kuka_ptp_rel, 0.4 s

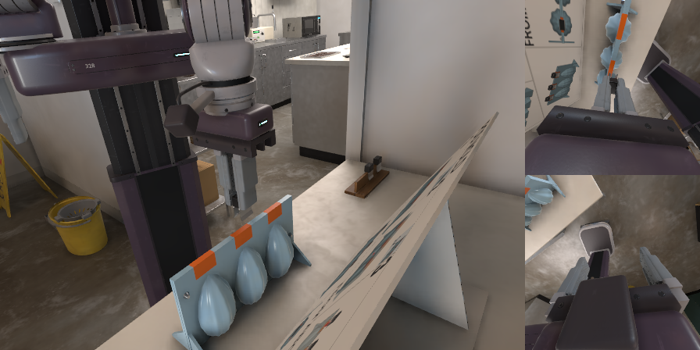R joints 12 9 24 124 0 22 -12, 332 -249 285, 0 0 -100, 0 -100 0, 94. L joints -23 41 26 88 -1 25 139, 441 32 172, 0 1 -100, -90 -43 0, 13. Torso joints 933. Base. Camera 801 -109 388, -81 40 -44, 47 88 -7

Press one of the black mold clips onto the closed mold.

L: PTP_REL {A1 -1.27, A2 2.14, A3 -1.03, A4 -2.72, A5 -0.05, A6 1.61, A7 -1.45}
L: GRIP(0.0)
